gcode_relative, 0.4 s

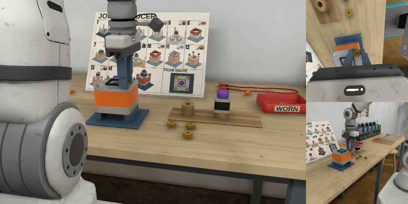R 460 9 120, 0 0 -100, -100 8 0, 24. Base. Camera -222 -220 334, 91 21 -35, 22 -97 -1

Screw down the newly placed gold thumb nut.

G91 G1 X0.2 Y1.2 Z-1.1 A-0.1 B0.0 C-44.5 S19.6
